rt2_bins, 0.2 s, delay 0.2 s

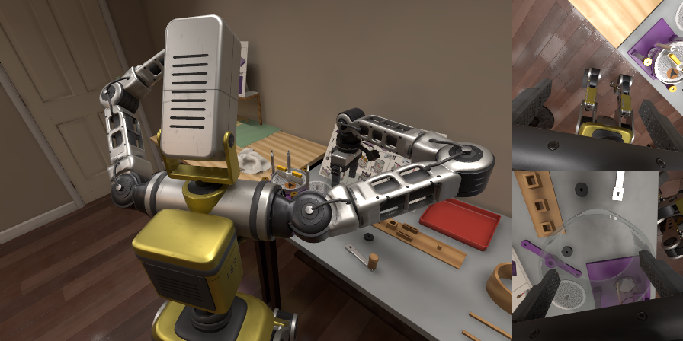R 372 -284 206, 0 0 -100, -90 44 0, 100. L 375 150 437, 0 0 -100, 0 -100 0, 110. Base. Camera -339 -269 704, 78 31 -54, 31 -95 -10

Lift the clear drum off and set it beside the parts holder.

0 128 128 92 128 128 102 16 128 128 128 128 128 128 0 128 128 128
